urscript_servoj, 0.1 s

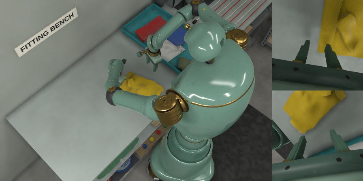R joints 88 25 -106 107 101 -83 35, 430 -61 934, 0 7 -100, 96 -27 -2, 60. L joints 67 15 -94 59 89 -69 -22, 563 94 790, 8 -10 -99, -100 1 -8, 38. Torso joints 397. Base. Camera -161 704 2330, 34 -36 -87, -72 -69 1
servoj([1.5408, 0.4304, -1.8513, 1.8724, 1.7653, -1.4509, 0.6070]) # right
rq_move(115) # right
servoj([1.1629, 0.2580, -1.6388, 1.0271, 1.5511, -1.2033, -0.3901]) # left
rq_move(167) # left
set_torso([0.397])
set_base([0.000, 0.000, 0.0000])

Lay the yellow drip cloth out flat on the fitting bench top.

servoj([1.5407, 0.4312, -1.8513, 1.8723, 1.7640, -1.4507, 0.6064]) # right
servoj([1.1640, 0.2569, -1.6414, 1.0236, 1.5354, -1.1948, -0.3835]) # left
set_base([0.000, 0.000, 0.0001])
